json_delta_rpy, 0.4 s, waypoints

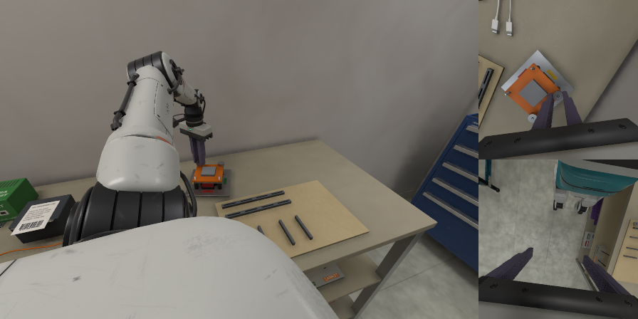R 371 -104 1206, 0 0 -100, 0 100 0, 128. L 186 800 932, 0 1 -100, -57 82 1, 23. Base. Head 70 33. Camera 100 84 1393, 29 79 -54, 94 -34 0

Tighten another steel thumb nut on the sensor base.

{"right": {"position": {"x": 0.1, "y": -0.3, "z": -0.1}}, "left": {"position": {"x": 0.3, "y": -2.6, "z": -0.1}, "rotation": {"roll": -0.6, "pitch": -0.4, "yaw": -41.4}, "grip": 0.00}, "base": {"forward": 0.0, "left": -0.1, "turn_left": 0.0}, "head": {"pan": -0.1, "tilt": 0.0}}
